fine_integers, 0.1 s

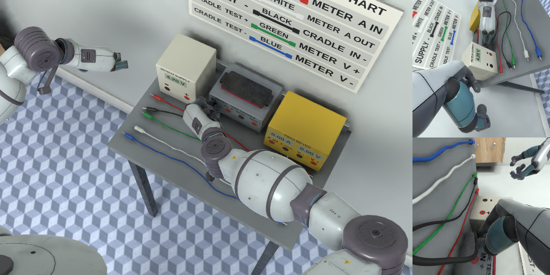R 748 84 52, 83 0 -56, 6 99 10, 0, tips 22 46 153, 24 69 155, 9 56 78. L 677 395 141, 43 24 -87, -49 87 0, 19, tips 24 -30 133, 26 -85 135, 9 -54 93. Base. Camera 156 -220 1290, 36 20 -91, 49 -87 0
74781,8381,5214,1238,21582,661,0,2182,4614,15271,2433,6920,15525,864,5610,7837,67735,39519,14133,-6685,25479,1787,1914,2404,-3026,13328,2558,-8515,13470,882,-5444,9301,0,0,0

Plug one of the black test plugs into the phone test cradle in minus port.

75613,8281,5175,1238,21527,645,0,2361,6880,14390,2831,4674,14548,862,5613,7828,67837,39527,14053,-6686,25489,1790,1934,2395,-3018,13328,2561,-8522,13465,883,-5446,9315,12,6,2
